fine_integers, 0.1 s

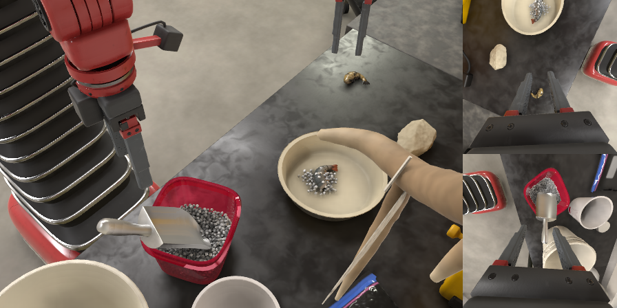R 669 -155 253, 7 -1 -100, 97 -25 7, 56. L 683 354 143, 23 -29 -93, -89 -44 -9, 33. Camera 1014 -346 732, -42 46 -78, 74 67 0
66861,-15518,25315,24447,18913,675,5551,68291,35412,14311,25136,-15829,5397,3314

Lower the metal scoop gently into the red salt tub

done
